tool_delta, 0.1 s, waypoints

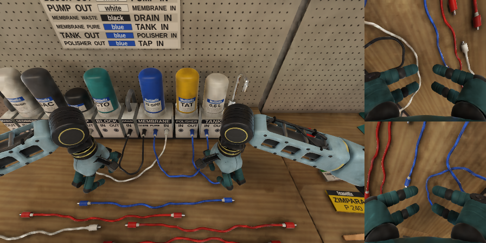R 117 482 254, 0 100 0, -42 0 91, 21, tips 19 -19 109, 19 19 109, -19 19 109, -19 -19 109. L -239 483 247, 0 100 0, -42 0 -91, 22, tips 19 19 109, 19 -19 109, -19 -19 109, -19 19 109. Base. Head 0 45. Camera 570, 0 71 71, 100 0 0

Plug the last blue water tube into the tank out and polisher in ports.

R506481514501500520499t500500500i500500500m500500500r500500500 L492529514500500480499t500500500i500500500m500500500r500500500 B500500500 E500499
